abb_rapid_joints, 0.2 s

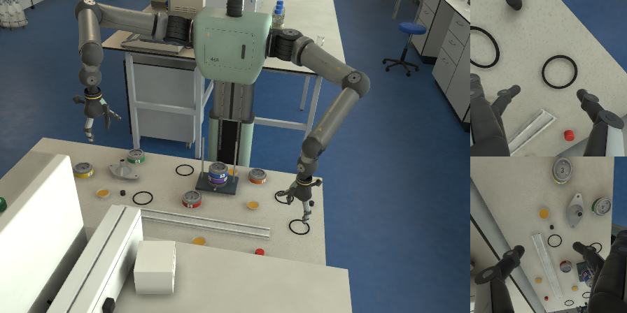R joints 124 63 -132 103 -77 13 -44, 481 -425 310, -2 0 -100, -98 18 2, 80, tips 0 -50 145, 23 103 129, 0 48 146, -23 103 129. L joints 85 53 -124 92 -53 -3 -16, 480 367 77, -2 -1 -100, 81 59 -2, 94, tips 0 57 145, 23 -102 129, 0 -55 147, -23 -100 131. Torso joints 881. Base. Camera 1697 246 1162, -81 -9 -58, -16 98 7
T_ROB_R: MoveAbsJ [124.3,63.4,-131.8,103.3,-77.5,12.6,-44.2], vmax, fine, tool0;
T_ROB_R: g_MoveTo 80.2;
T_ROB_R: Set_thumb [0.0,-50.0,145.0];
T_ROB_R: Set_index [23.0,102.6,129.2];
T_ROB_R: Set_middle [0.0,47.9,146.5];
T_ROB_R: Set_ring [-23.0,102.8,129.0];
T_ROB_L: MoveAbsJ [85.4,52.9,-123.6,91.9,-53.2,-2.8,-15.7], vmax, fine, tool0;
T_ROB_L: g_MoveTo 93.8;
T_ROB_L: Set_thumb [0.0,56.9,145.1];
T_ROB_L: Set_index [23.0,-102.4,129.3];
T_ROB_L: Set_middle [0.0,-54.6,146.7];
T_ROB_L: Set_ring [-23.0,-100.4,131.2];
Set_torso [880.9];
Set_base [0.0,0.0,0.0];

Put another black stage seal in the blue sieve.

T_ROB_R: g_MoveTo 80.1;
T_ROB_R: Set_thumb [0.0,-50.0,145.1];
T_ROB_R: Set_index [23.0,101.8,129.9];
T_ROB_R: Set_middle [0.0,47.6,146.5];
T_ROB_R: Set_ring [-23.0,102.5,128.7];
T_ROB_L: MoveAbsJ [82.2,51.7,-124.0,85.7,-49.8,-1.2,-19.3], vmax, fine, tool0;
T_ROB_L: g_MoveTo 94.3;
T_ROB_L: Set_thumb [0.0,56.6,145.2];
T_ROB_L: Set_index [23.0,-102.9,129.6];
T_ROB_L: Set_middle [0.0,-54.9,146.6];
T_ROB_L: Set_ring [-23.0,-103.2,128.5];
Set_base [0.1,-0.1,0.0];
